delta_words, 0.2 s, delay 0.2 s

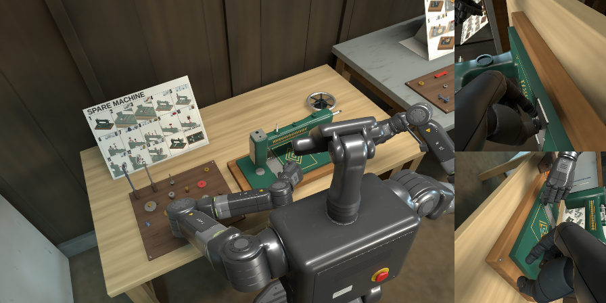R 414 928 815, -21 86 46, -91 -1 -41, 10, tips 15 29 124, 15 64 125, 6 43 75, -10 40 66, -22 39 59. L 124 983 750, -34 57 74, -91 0 -42, 0, tips 15 -38 124, 16 -56 125, 7 -44 74, -10 -40 66, -21 -39 59. Base. Camera 1036, -6 75 66, 100 8 0

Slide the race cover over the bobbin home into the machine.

R right 0 open 1t500500500i499501501m500500500r500500499l500500500 L left 2 down 1 away 3t500500500i500500500m500500500r500500500l500500500 B500500500
